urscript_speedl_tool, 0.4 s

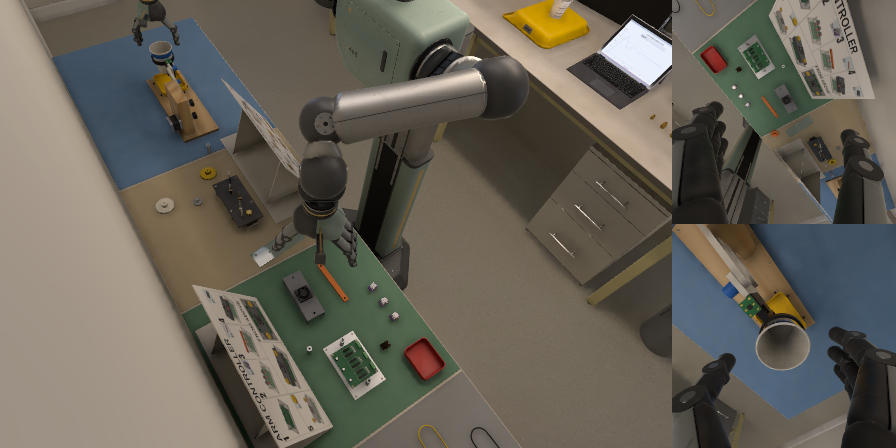R -538 1076 1412, -4 100 -2, -100 -4 0, 105, tips 0 -65 143, 23 57 147, 0 57 147, -23 66 144. L 26 796 446, 0 100 0, -100 0 4, 126, tips 0 76 145, 23 -74 147, 0 -74 147, -23 -74 147. Base. Camera 2160, 7 84 53, 100 -8 0

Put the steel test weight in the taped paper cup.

speedl(in_tool([0.150, 0.016, -0.031, -0.10, 0.26, -0.68]), a=5) # right
rq_move(36) # right
set_thumb([0.000, -0.008, 0.000]) # right
set_index([0.000, 0.000, 0.000]) # right
set_middle([0.000, 0.000, 0.000]) # right
set_ring([0.000, 0.014, -0.003]) # right
speedl(in_tool([-0.001, 0.000, 0.000, 0.00, 0.00, 0.00]), a=5) # left
rq_move(0) # left
set_thumb([0.000, 0.000, 0.000]) # left
set_index([0.000, 0.000, 0.000]) # left
set_middle([0.000, 0.000, 0.000]) # left
set_ring([0.000, 0.000, 0.000]) # left
set_base([0.000, 0.000, 0.000])
